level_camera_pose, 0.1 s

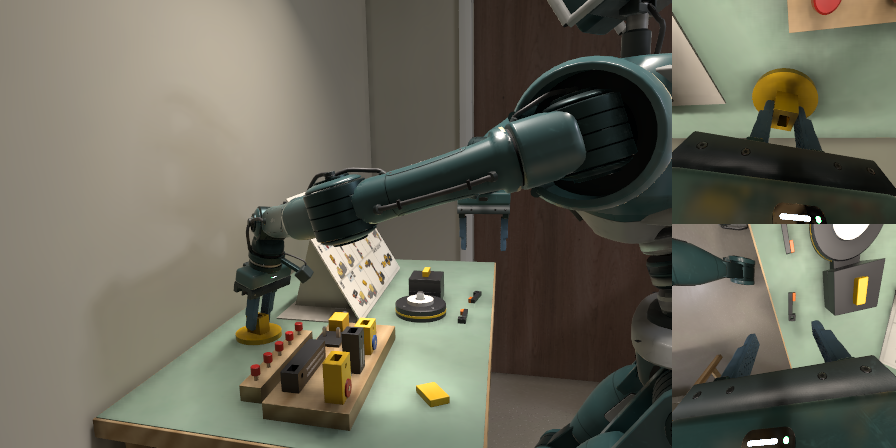R 318 274 1127, 0 100 0, -95 -1 31, 74. L -174 370 974, -21 97 15, -59 0 -81, 28. Base. Camera 1164, -1 18 98, 100 5 0
R579569532500600500405499531074 L456592493479597515441500419028 B500500500

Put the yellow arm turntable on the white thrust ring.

R580569532 L458586493479596516439500421000
